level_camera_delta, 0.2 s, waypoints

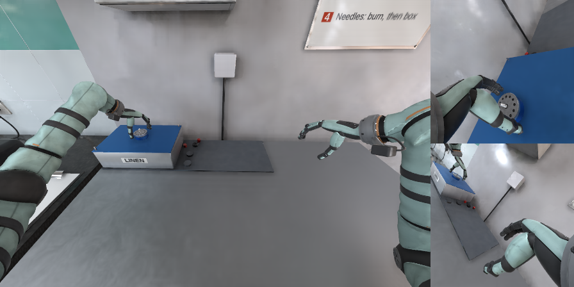R 279 260 328, -25 94 21, -39 -30 87, 62, tips 13 2 105, 18 77 105, 3 77 105. L -313 323 509, 0 100 0, -51 0 -86, 72, tips 13 3 105, 17 -82 105, 4 -81 106. Base. Head 1 27. Camera 447, 0 61 80, 100 0 0

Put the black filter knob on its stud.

R500500500500500500501m500501500 L500490501500500500501i500500500m500500500 E501500
